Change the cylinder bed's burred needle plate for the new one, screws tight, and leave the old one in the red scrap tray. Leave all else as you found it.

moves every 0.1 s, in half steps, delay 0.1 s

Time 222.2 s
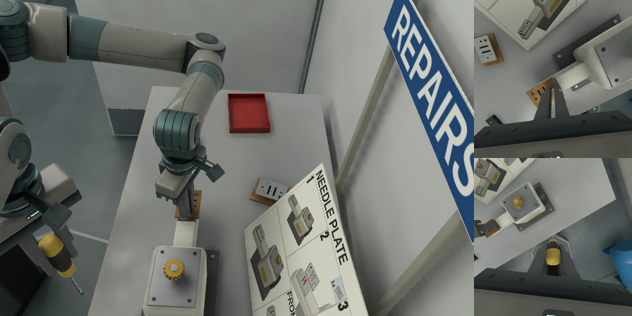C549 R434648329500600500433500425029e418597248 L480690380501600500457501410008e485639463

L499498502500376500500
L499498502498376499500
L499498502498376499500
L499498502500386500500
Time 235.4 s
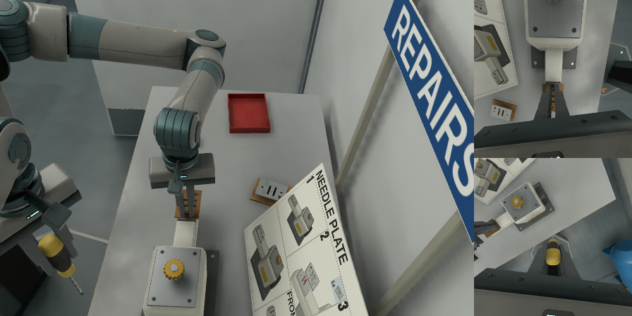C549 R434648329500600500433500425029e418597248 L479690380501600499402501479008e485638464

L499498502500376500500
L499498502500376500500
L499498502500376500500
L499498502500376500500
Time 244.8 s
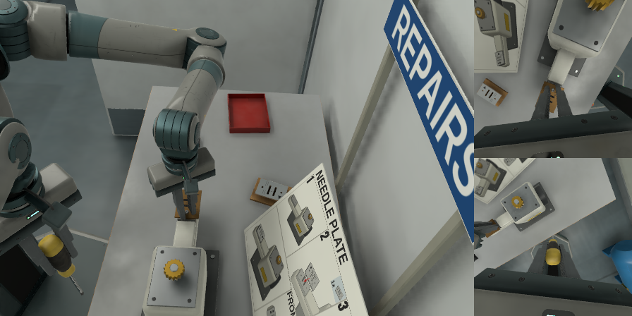C549 R434648329500600500433500425029e418596248 L479690380501600500411501455015e486636463

L499498502500500500494
hold
hold
L497498501500500500497
hold
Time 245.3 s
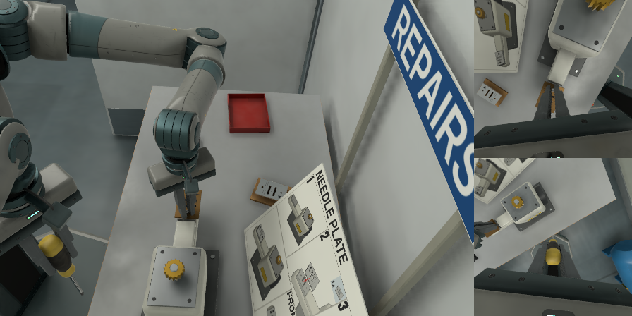C549 R434648329500600500433500425029e418596248 L480690380501600500411501455009e486636463

hold
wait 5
L497498501500490500500
L497498501500474500500
L497498501498460499500
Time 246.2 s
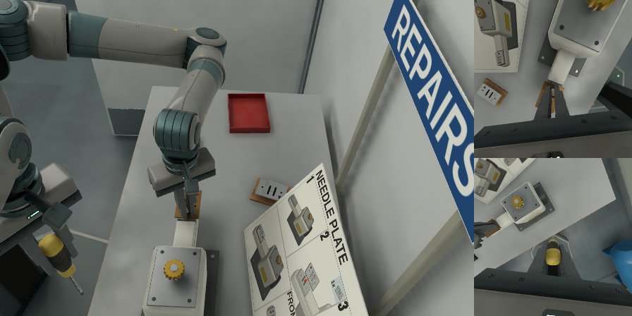C549 R434648329500600500433500425029e418596248 L480690380501600500411501455008e486636463

L497498501498452499500
L499498502498448499500
L499498502500448500500
L499498502500448500500
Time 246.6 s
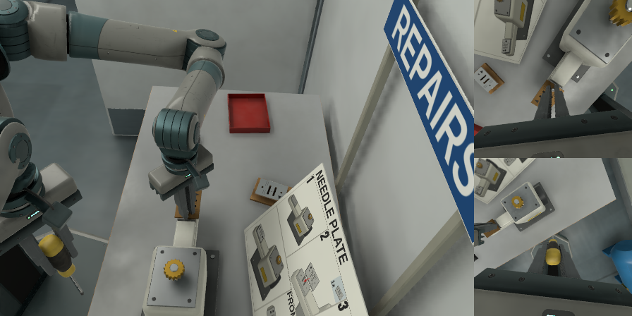C549 R434648329500600500433500425029e418596248 L480690380502600500426501432008e485637463

L499498502500448500500
L499498502499448502500
L497498501499448502500
L497498501498448499500
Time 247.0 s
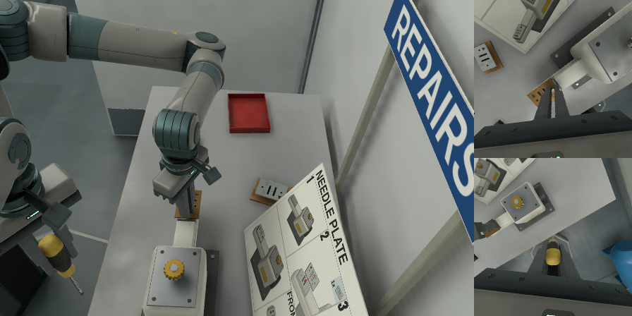C549 R434648329500600500433500425029e418596248 L480690380501600500451501413008e485639463

L497498501498448499500
L497498501498450499500
L497498501500452500500
L497498501500466500500
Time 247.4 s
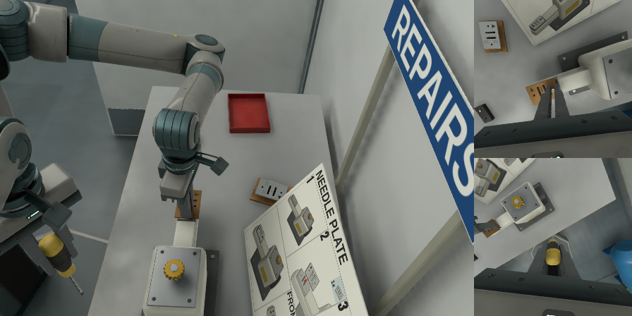C549 R434648329500600500433500425029e418596248 L480690380501600500480500402008e485640463

hold
hold
hold
hold
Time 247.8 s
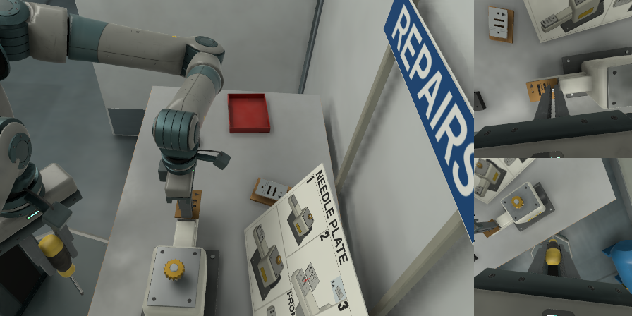C549 R434648329500600500433500425029e418596248 L480690380502600500495500400008e484641462

L497498501500478500500
L497498501499440502500
L497498501497406501500
L497498501497386501500
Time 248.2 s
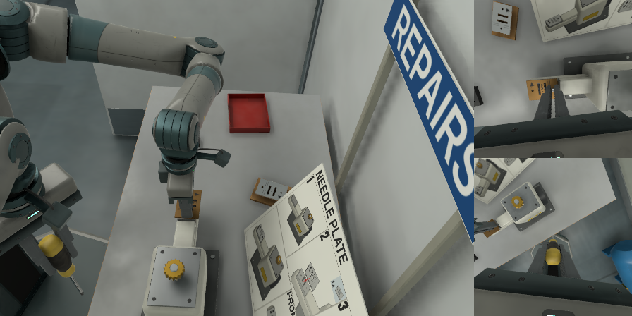C549 R434648329500600500433500425029e418596248 L480690380501600500508500400008e484642462

L497498501498382499500
L499498502498408499500
L499498502500446500500
hold
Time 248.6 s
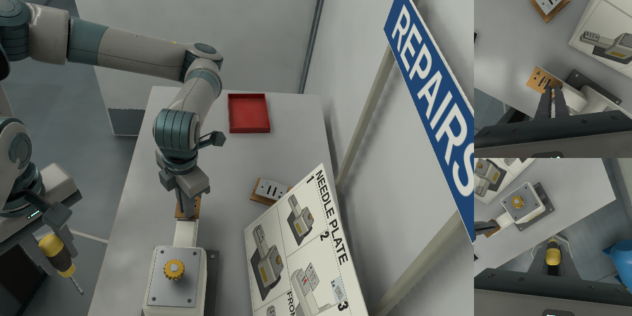C549 R434648329500600500433500425029e418596248 L480690380502600500566499425008e483646461

hold
hold
hold
L497496501e504486501
L497494501e506482502
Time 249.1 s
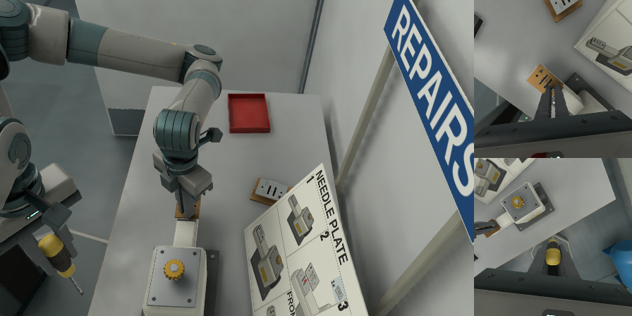C549 R434648329500600500433500425029e418596248 L480690381501600500573499432008e483646461

hold
hold
hold
L497498501500500500507
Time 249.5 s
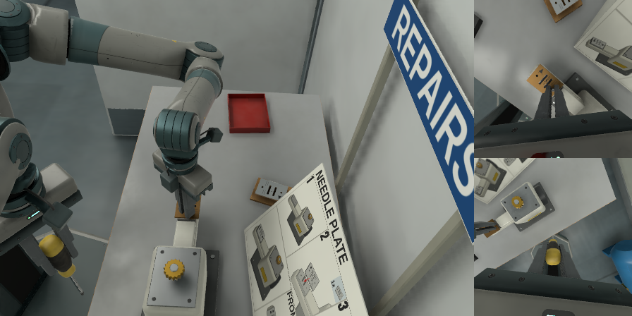C549 R435648329500600500433500425029e418597248 L480690381501600500573499432008e484644462

hold
hold
hold
hold
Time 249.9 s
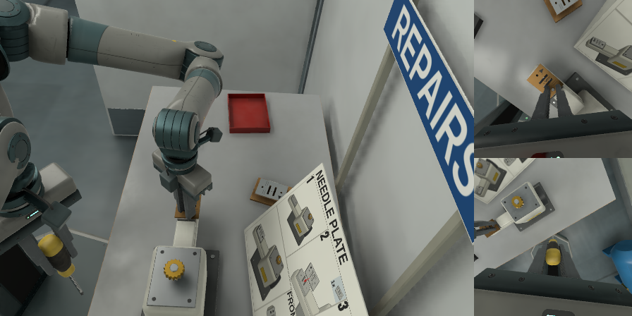C549 R434648329500600500433500425029e418596248 L479690380501600500573499432015e484644462

hold
L499498502500506500500
L499498502500542500500
L499498502500582500500
L497498501501610498500
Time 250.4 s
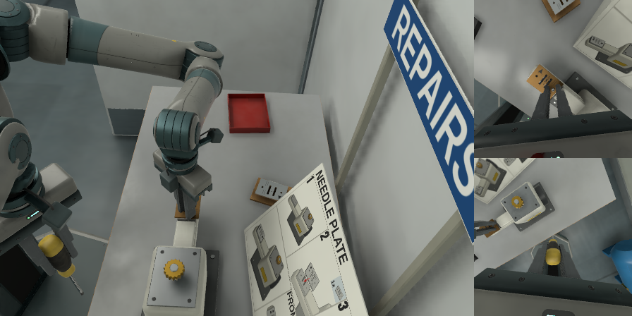C549 R434648329500600500433500425029e418597248 L480690380501600500568500427015e484644462

L497498501503620499500
L497498501503624499500
L497498501502626501500
L497498501502626501500
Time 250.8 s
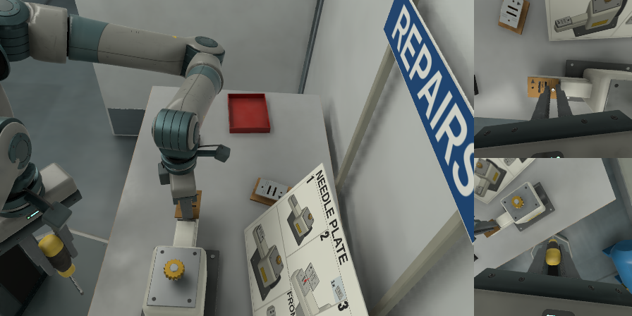C549 R434648329500600500433500425029e418597248 L480690380502600501507500400015e485641462

L500498500500626500500
L500498500501624498500
L498498499501624498500
L497498501503624499500
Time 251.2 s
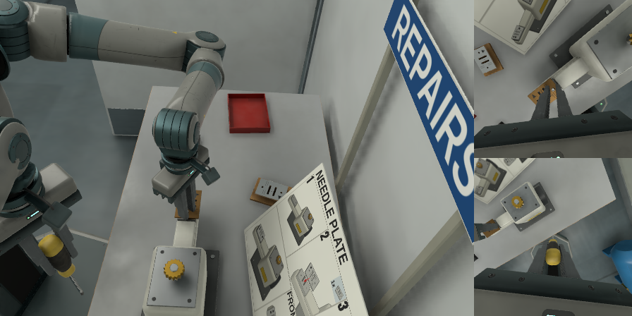C549 R434648329500600500433500425029e418597248 L480690380502600500437501422015e485638463

L497498501503626499500
L499498502502626501500
L499498502502626501500
L499498502502624501500
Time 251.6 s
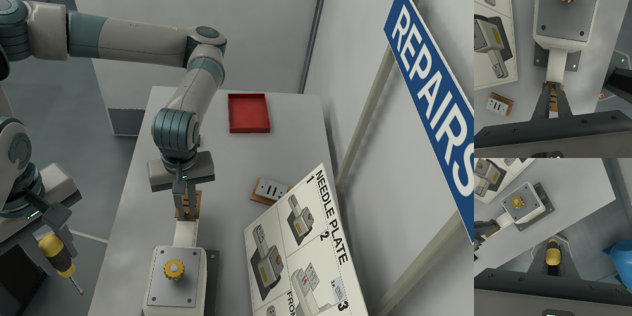C549 R434648329500600500433500425029e418597248 L479690380502600500401502486015e486635464

L498498499501624498500
L498498499501612498500
L499498502501576498500
L499498502500538500500
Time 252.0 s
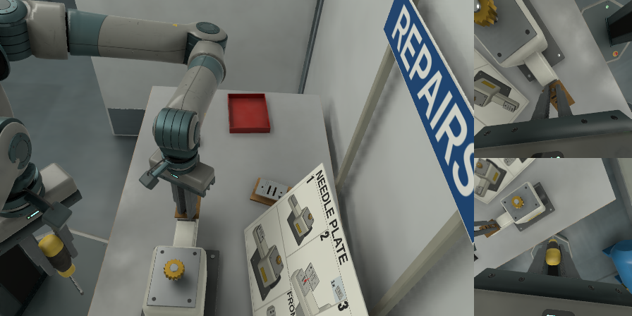C549 R434648329500600500433500425029e418597248 L479690380502600500417501555015e486632464

hold
hold
hold
L497498501500500500494
hold
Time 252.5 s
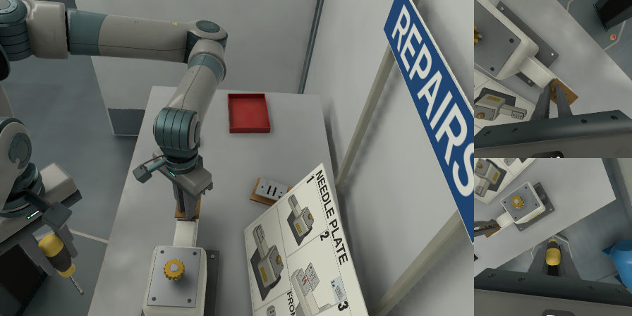C549 R434648329500600500433500425029e418597248 L479690380501600500427501568015e486632464

hold
L497498501500500500497
hold
hold
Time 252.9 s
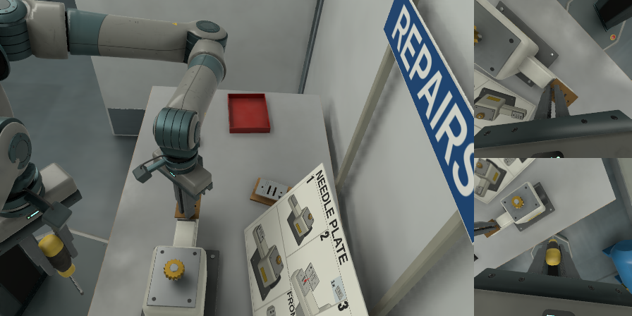C549 R434648329500600500433500425029e418597248 L479690380501600500427501569008e486632464

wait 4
L497498501500488500500
L497498501498450499500
L499498502498412499500
L499498502498388499500
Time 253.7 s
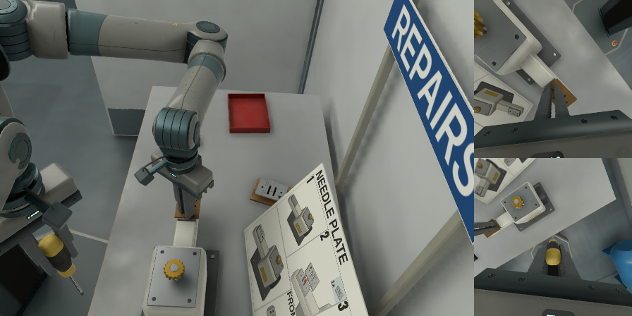C549 R434648329500600500433500425029e418597248 L479690380502600500417502556008e486632464

L499498502499380502500
L499498502497378501500
L499498502497376501500
L500498500498376499500
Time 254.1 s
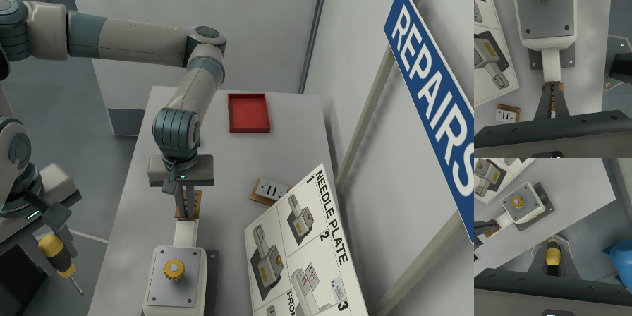C549 R434648329500600500433500425029e418596248 L479690380502600500401502489008e486635464

L497498501500376500500
L497498501498376499500
L497498501498376499500
L497498501497376501500
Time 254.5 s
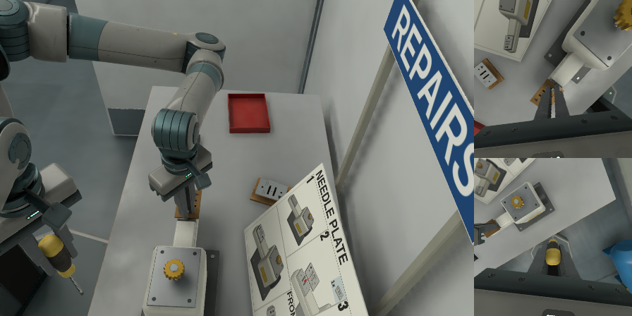C549 R434648329500600500433500425029e418597248 L480690380502600500435502424008e485639463

L497498501497376501500
L498498499497376501500
L498498499498376499500
L498498499498376499500
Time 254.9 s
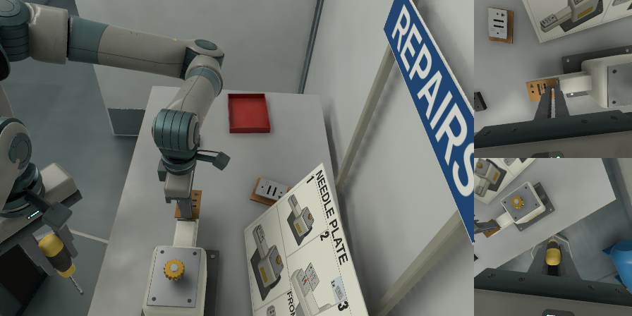C549 R434648329500600500433500425029e418597248 L480690380502600501503501400008e484643462

L499498502497376501500
L499498502497388501500
L499498502497426501500
L499498502498464499500
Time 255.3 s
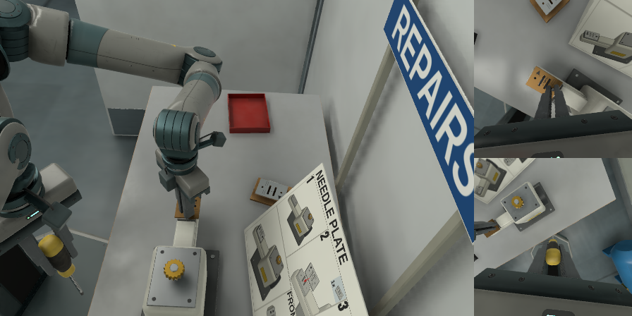C549 R434648329500600500433500425029e418597248 L480690380501600501566500425008e483647461

hold
hold
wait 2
L498494499e506484502
Le506482502
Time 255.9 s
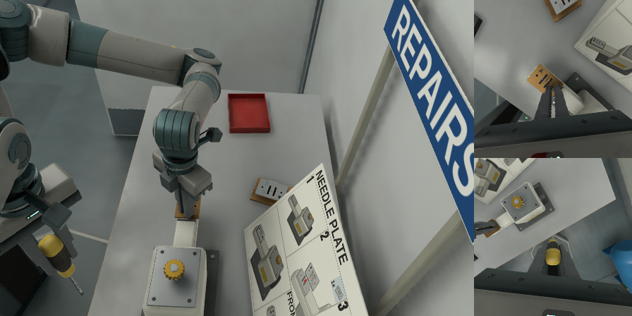C549 R434648329500600500433500425029e418597248 L479690380501600500573499432008e482648461

hold
hold
hold
L497498501500500500507
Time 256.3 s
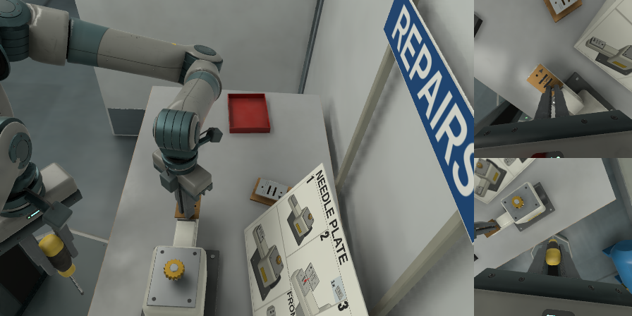C549 R435648329500600500433500425029e418596248 L479690380501600500573499432008e483646461

hold
hold
hold
hold
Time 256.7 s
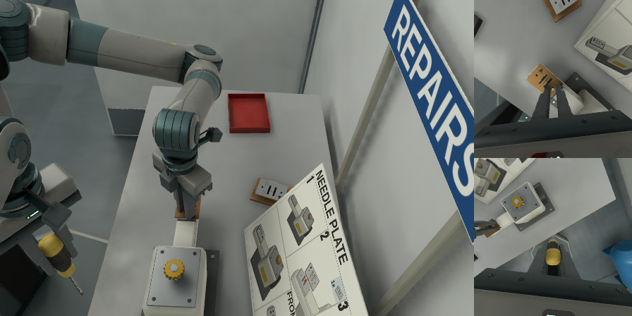C549 R434648329500600500433500425029e418596248 L479690380501600500573499432015e483646461

L499500502500510500500
L499498502500546500500
L499498502500584500500
L499498502501610498500
L499498502503622499500
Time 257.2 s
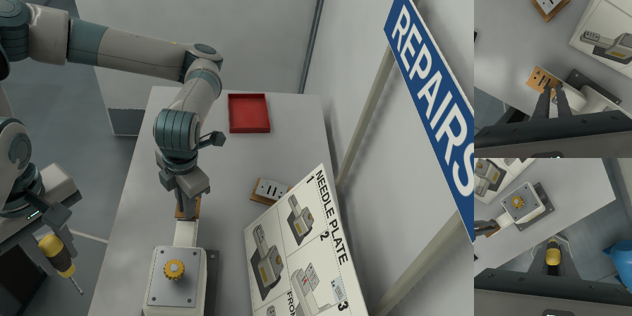C549 R434648329500600500433500425029e418597248 L480690380501600500556499417015e483645461

L499498502503624499500
L497498501502626501500
L499498502502626501500
L499498502502626501500
